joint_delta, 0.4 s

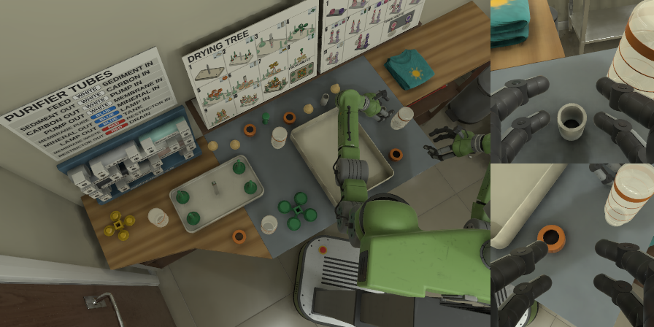R joints 6 -28 86 55 83 -125 68, 509 -91 140, 20 59 -78, 95 -32 0, 41, tips 18 -29 147, 18 28 147, -18 28 147, -18 -28 147. L joints 6 19 40 29 80 -88 35, 684 62 49, 33 -75 -58, -91 -41 0, 41, tips 18 29 147, 18 -29 147, -18 -29 147, -18 29 147. Torso joints 729. Base. Camera -125 494 1397, 32 7 -95, 19 -98 -1

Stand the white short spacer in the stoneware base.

R500500500500500500500499i500500500m500500500r500500500 L501504497498501500498486t500491500i500507500m500507500r500493500 B500500500
